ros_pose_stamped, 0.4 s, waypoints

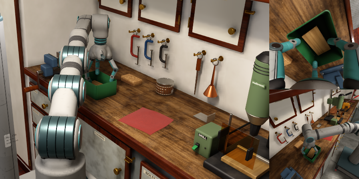R 569 -546 76, 1 0 -100, 86 52 1, 110, tips 0 -62 179, 54 30 179, -60 39 179. Camera -757 428 758, 67 -62 -41, -66 -75 5
pose: {position: {x: 0.5691, y: -0.5462, z: 0.0759}, orientation: {x: 0.492, y: 0.871, z: 0.002, w: 0.007}}
gripper: {position: 0.1104}
thumb: {thumb_x: 0.0000, thumb_y: -0.0620, thumb_z: 0.1788}
index: {index_x: 0.0541, index_y: 0.0304, index_z: 0.1789}
middle: {middle_x: -0.0595, middle_y: 0.0386, middle_z: 0.1786}

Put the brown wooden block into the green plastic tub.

pose: {position: {x: 0.5627, y: -0.5476, z: 0.1157}, orientation: {x: 0.492, y: 0.870, z: -0.004, w: 0.020}}
gripper: {position: 0.1076}
thumb: {thumb_x: 0.0000, thumb_y: -0.0628, thumb_z: 0.1787}
index: {index_x: 0.0536, index_y: 0.0308, index_z: 0.1787}
middle: {middle_x: -0.0574, middle_y: 0.0327, middle_z: 0.1786}
